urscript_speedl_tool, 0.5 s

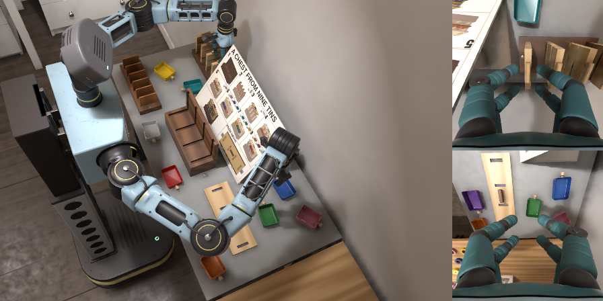R 223 1106 551, 0 100 0, 92 0 40, 29, tips 19 -22 131, 19 22 131, -19 22 131, -19 -22 131. L 83 1197 1143, 0 100 0, -42 0 91, 25, tips 19 20 131, 19 -20 131, -19 -20 131, -19 20 131. Base. Camera 1352, 7 86 51, 100 -8 0

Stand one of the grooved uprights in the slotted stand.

speedl(in_tool([0.000, 0.000, 0.000, 0.00, 0.00, 0.00]), a=5) # right
rq_move(189) # right
set_thumb([0.000, 0.000, 0.000]) # right
set_index([0.000, 0.000, 0.000]) # right
set_middle([0.000, 0.000, 0.000]) # right
set_ring([0.000, 0.000, 0.000]) # right
speedl(in_tool([0.000, 0.001, 0.025, 0.00, 0.00, 0.00]), a=5) # left
rq_move(199) # left
set_thumb([0.000, 0.000, 0.000]) # left
set_index([0.000, 0.000, 0.000]) # left
set_middle([0.000, 0.000, 0.000]) # left
set_ring([0.000, 0.000, 0.000]) # left
set_base([0.000, 0.000, 0.000])
